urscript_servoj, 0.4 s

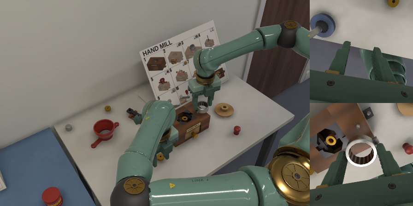R joints 105 8 -105 78 128 -94 117, 519 -10 935, -2 -1 -100, -36 -93 1, 52. L joints 113 63 -110 120 120 -95 80, 424 288 947, 1 -1 -100, -7 -100 1, 38. Torso joints 297. Base. Camera -11 649 1731, 57 -45 -69, -64 -77 -2
servoj([1.8305, 0.1440, -1.8319, 1.3560, 2.2291, -1.6339, 2.0360]) # right
rq_move(136) # right
servoj([1.9662, 1.1049, -1.9279, 2.0975, 2.0926, -1.6540, 1.4005]) # left
rq_move(167) # left
set_torso([0.297])
set_base([0.000, 0.000, 0.0000])

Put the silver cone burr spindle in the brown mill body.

servoj([1.7829, -0.0934, -1.8127, 0.9634, 2.2722, -1.6832, 1.9934]) # right
rq_move(159) # right
servoj([1.9821, 1.3780, -1.9137, 2.1013, 2.1116, -1.7532, 1.1872]) # left
